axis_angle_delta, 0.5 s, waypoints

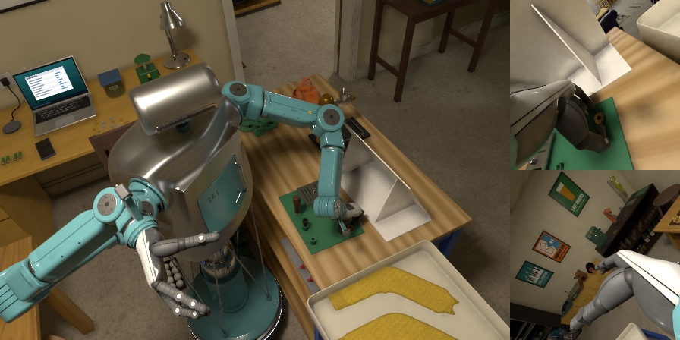R 408 -357 641, 93 37 0, 35 -89 -29, 96, tips 15 -12 123, 21 106 124, 4 106 125. L 457 237 20, 0 0 -100, -34 -94 0, 22, tips 16 -20 107, 17 -70 107, 6 -44 74. Base. Camera 695 -556 1223, -42 54 -73, 85 51 -11

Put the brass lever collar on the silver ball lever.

right position: 0.0 0.0 0.0
left position: 0.0 0.0 -1.6; rotation: -0.07 -1.00 0.06 0.1; gripper: 1.5; thumb: 0.1 -0.4 -0.1; index: 0.0 0.0 0.0; middle: 0.0 0.0 -0.1
base: 0.0 0.0 0.0
